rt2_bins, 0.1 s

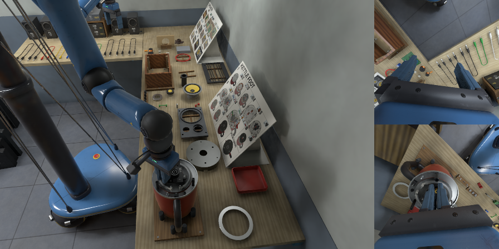R 67 -695 219, 0 0 -100, -20 98 0, 9. L 520 309 271, 0 0 -100, -16 99 0, 94. Base. Camera -157 -1033 841, 49 51 -70, 72 -69 0

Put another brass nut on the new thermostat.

0 128 129 128 128 128 108 255 128 128 128 128 128 128 0 128 128 128
